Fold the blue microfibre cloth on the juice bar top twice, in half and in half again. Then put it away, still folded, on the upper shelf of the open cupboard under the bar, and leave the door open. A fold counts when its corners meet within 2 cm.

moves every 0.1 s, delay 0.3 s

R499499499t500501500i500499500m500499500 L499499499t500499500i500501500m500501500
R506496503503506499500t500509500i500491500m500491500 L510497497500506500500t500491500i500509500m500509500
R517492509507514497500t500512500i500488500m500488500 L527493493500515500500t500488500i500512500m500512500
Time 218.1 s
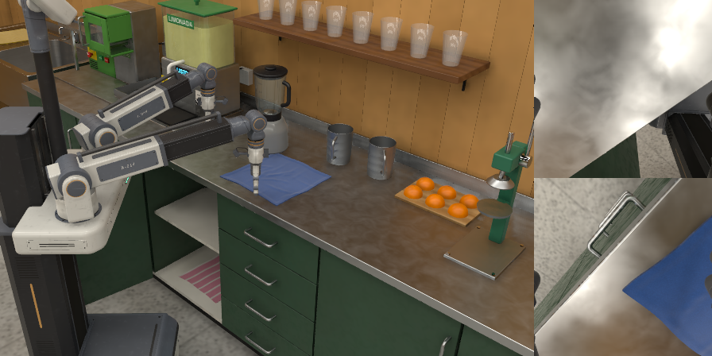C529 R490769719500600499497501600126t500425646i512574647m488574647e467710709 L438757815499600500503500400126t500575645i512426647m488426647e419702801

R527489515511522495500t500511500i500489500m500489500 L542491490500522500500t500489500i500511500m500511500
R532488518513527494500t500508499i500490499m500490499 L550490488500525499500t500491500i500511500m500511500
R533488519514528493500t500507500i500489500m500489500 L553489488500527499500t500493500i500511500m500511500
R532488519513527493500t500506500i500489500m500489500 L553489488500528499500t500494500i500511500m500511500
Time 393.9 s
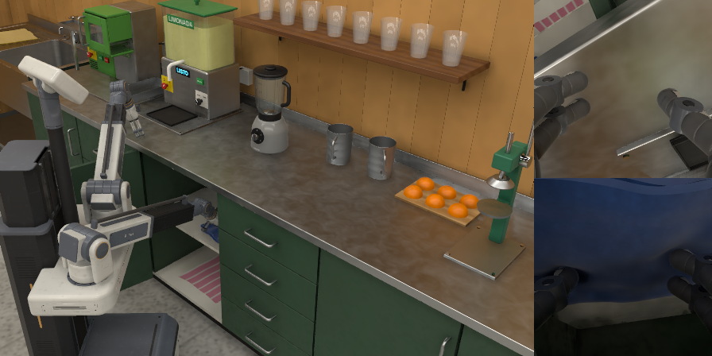C529 R448889821533579552423490563070t500456646i512543647m488543646e415833768 L354782857522594526472480594052t500536645i512466647m488466646e341738821

R480500485t500499499
R481501485
R482501486500499501500i500501499
R484501487500498501500
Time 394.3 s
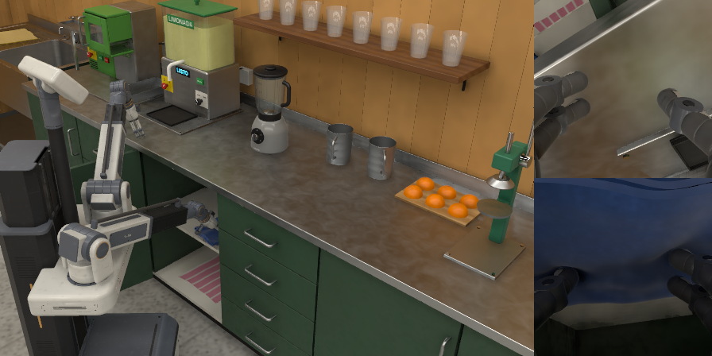C529 R440889816532578553421491561070t500456646i512543647m488543646e408833761 L354782857522594526472480594052t500536645i512466647m488466646e341738821

R487501490
R491501493
R495500496
Rt500500501
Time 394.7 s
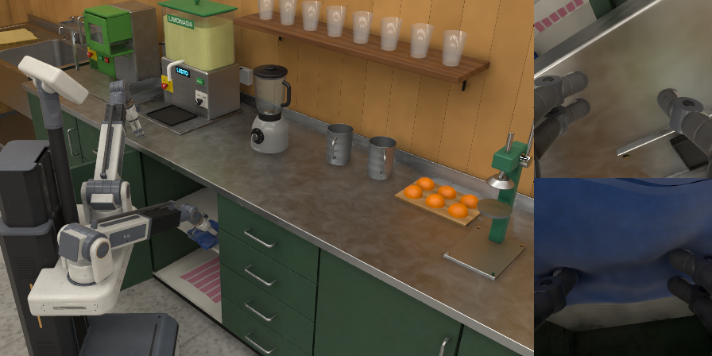C529 R434889811531578554421490560070t500456645i512543646m488543646e404832757 L354782857522594526472480594052t500536645i512466647m488466646e341738821

R499500499
hold
hold
hold
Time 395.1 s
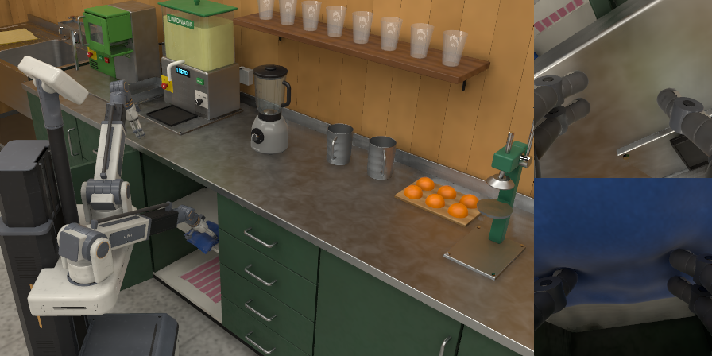C529 R432889809531579554420490560070t500456646i512543646m488543646e402832755 L354782857522594526472480594052t500536645i512466647m488466646e341738821

hold
Ri500501501
R500496499
R499491499500502502500
R497484497503507506500
R495476494506515511500
R493472489509523516500i500499500
R490475485511530520500
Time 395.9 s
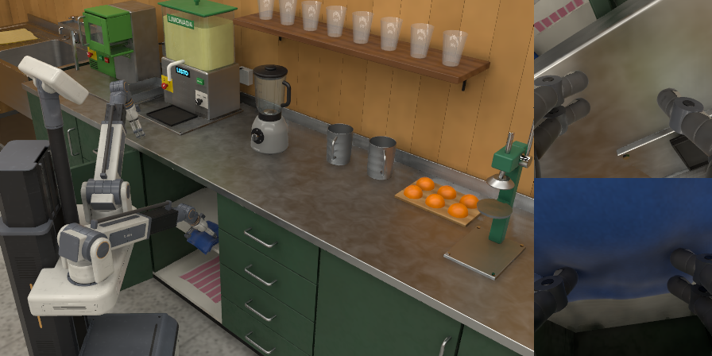C529 R432887809530579553422488562071t500456646i512544647m488543646e401831755 L354782857522594526472480594052t500536645i512466647m488466646e341738821

R488483482514534523500
R487491479515535524500
R486497476517535524500
R485499474519536523500
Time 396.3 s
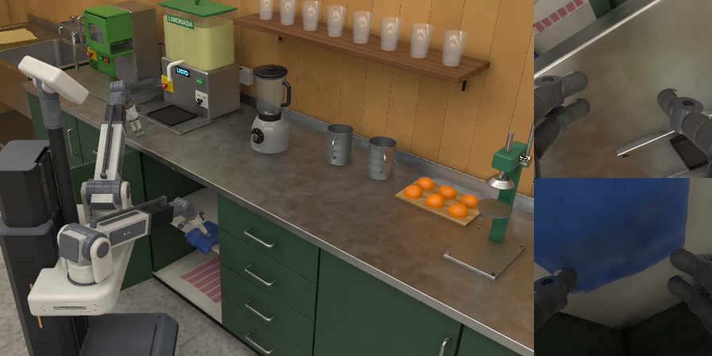C529 R427876803530579554462458583070t500456646i512543647m488543646e397821748 L354782857522594526472480594052t500536645i512466647m488466646e341738821

R485500475518531520500
R487500478516523515500
R490501482514514508500
R493504486512506500500
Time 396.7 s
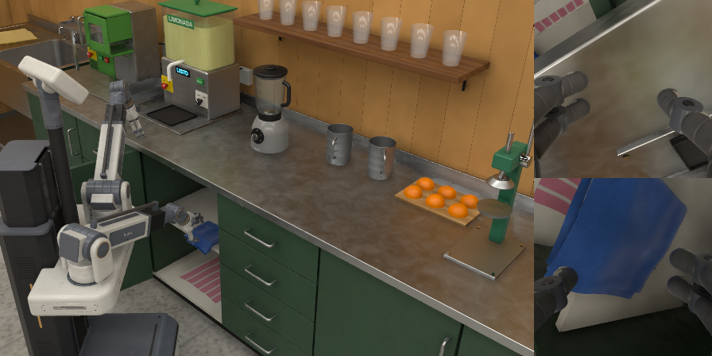C529 R422876794532575557515436575070t500456646i512543647m488543646e392821739 L354782857522594526472480594052t500536645i512466647m488466646e341738821

R495507489512501495500
R496511490514500492500
R498514491515501491500
R498517492516500491500
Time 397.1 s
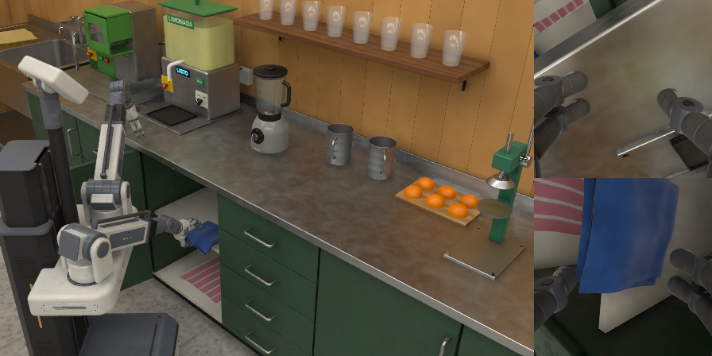C529 R418877787537566566532424557070t500456646i512543647m488543646e385826728 L354782857522594526472480594052t500536645i512466647m488466646e341738821

R498517494516500491500
R498517496514500492500
R499517497513500492500
R500517499512500493500 L500499499
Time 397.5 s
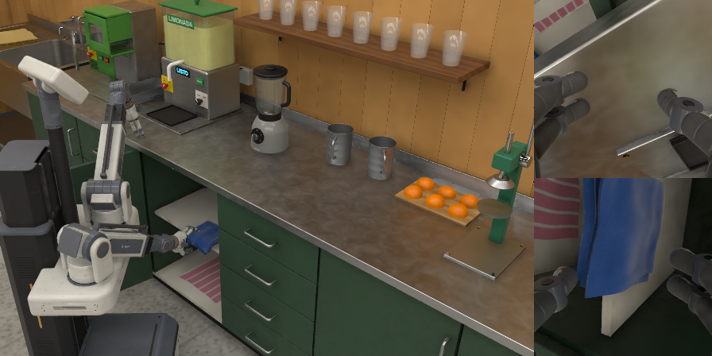C529 R417884784544541580520409536070t500456646i512543647m488543646e380844717 L354782857522594526472480594052t500536645i512466647m488466646e341738821

R501518500511501494500
R502518501510501494500
R502516501508500495500
R501512501506500496500
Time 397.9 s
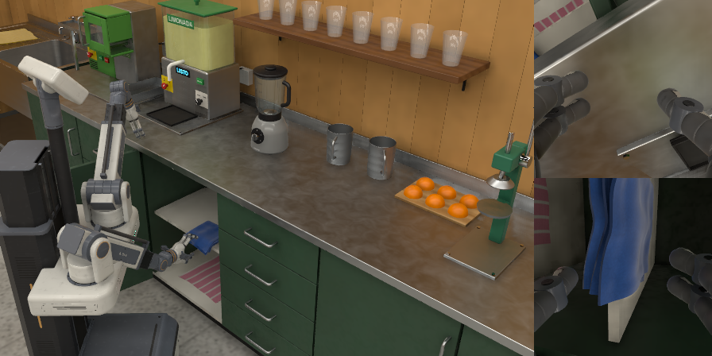C529 R417891783548522585511402519070t500456646i512543647m488543646e379860716 L354782857522594526472480594052t500536645i512466647m488466646e341738821

R501507500504500498500
hold
hold
hold
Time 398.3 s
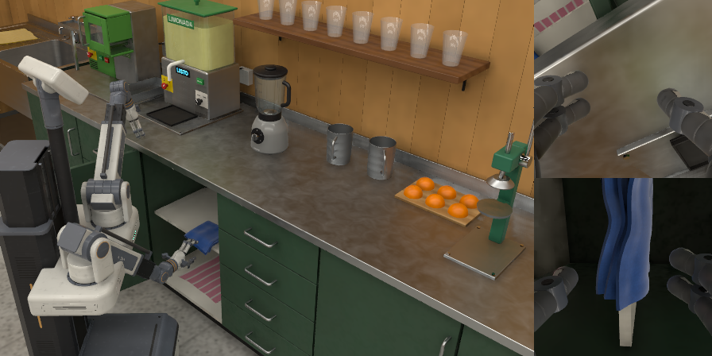C529 R417897784549511586505401510070t500456646i512543647m488543646e379869716 L354782857522594526472480594052t500536645i512466647m488466646e341738821

hold
R500499500
R501499501
hold
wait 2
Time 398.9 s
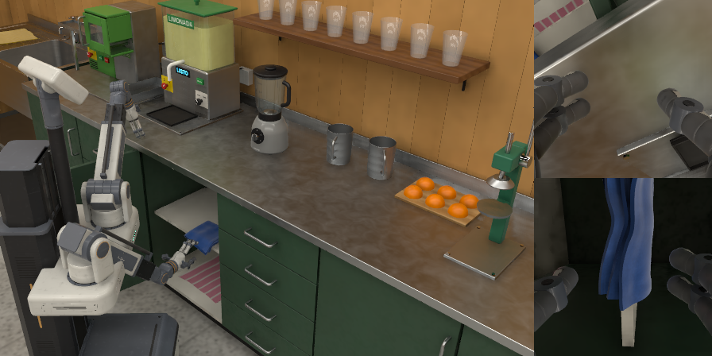C529 R417897784549511587505401509070t500456646i512543647m488543646e380871717 L354782857522594526472480594052t500536645i512466647m488466646e341738821

R502499503502500499500
R505499507503500498500
R508501513505500497500
R510501517507500496500
R511501519507500496500
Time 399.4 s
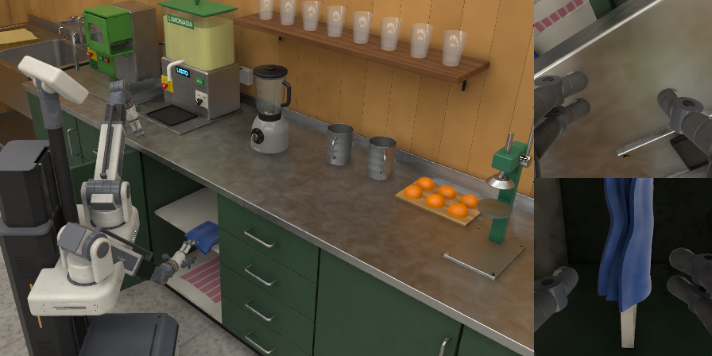C529 R418897785549509587505400508070t500456646i512543647m488543646e381873718 L354782857522594526472480594052t500536645i512466647m488466646e341738821

R511500519507500496500
R509500515506500497500
R506500510504500498500
R503500505
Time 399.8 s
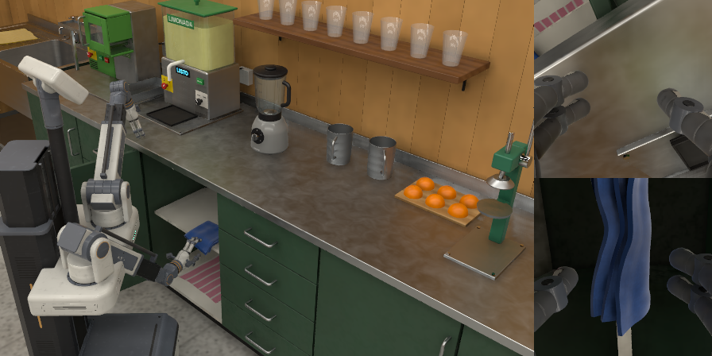C529 R423897793549498587499400499070t500456646i512543647m488543646e385880726 L354782857522594526472480594052t500536645i512466647m488466646e341738821

hold
R500499499
hold
hold
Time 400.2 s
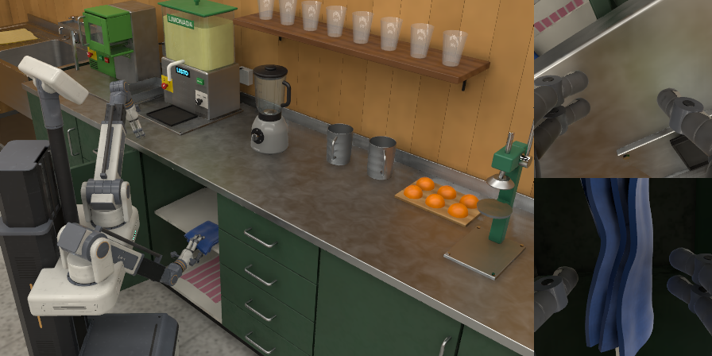C529 R425898797549493587497400494070t500456646i512543647m488543646e387883729 L354782857522594526472480594052t500536645i512466647m488466646e341738821

hold
R500498499501500499500t500505500i500495500m500495501
R500497499502500499500
R499496498503500498500m500495500
R499495497504501498500t500505500i500495500m500495500
R499495498504501498500t500505500i500495500m500495500
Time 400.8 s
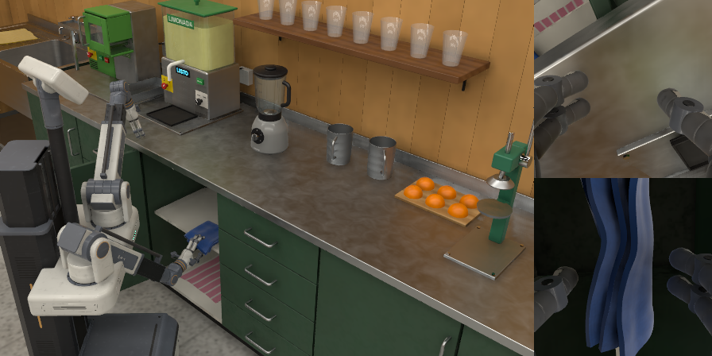C529 R425898796549492587496400494069t500456646i512543647m488543646e387883729 L354782857522594526472480594052t500536645i512466647m488466646e341738821

R499496499t500505500i500495500m500495500
R499497499t500505500i500495500m500495500
Rt500505500i500494500m500495500
Rt500506500i500494500m500495500
